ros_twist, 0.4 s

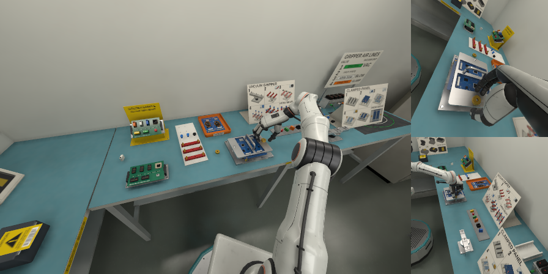R 742 25 76, 2 0 -100, -16 99 0, 48, tips 21 32 177, 34 101 178, 9 101 178, -14 57 94, -30 56 84. Base. Head 18 42. Camera 22 182 667, 70 23 -67, 31 -95 0

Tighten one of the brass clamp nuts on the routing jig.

twist: {linear: {x: 0.002, y: 0.000, z: 0.000}, angular: {x: -0.01, y: 0.01, z: 0.31}}
gripper: {position: 0.048}
thumb: {thumb_x: 0.000, thumb_y: 0.000, thumb_z: 0.000}
index: {index_x: 0.000, index_y: 0.000, index_z: 0.000}
middle: {middle_x: 0.000, middle_y: 0.000, middle_z: 0.000}
ring: {ring_x: 0.000, ring_y: 0.000, ring_z: 0.000}
little: {little_x: 0.000, little_y: 0.000, little_z: 0.000}
cmd_vel: {linear: {x: 0.000, y: 0.000}, angular: {z: 0.000}}
head: {pan: 0.00, tilt: 0.00}
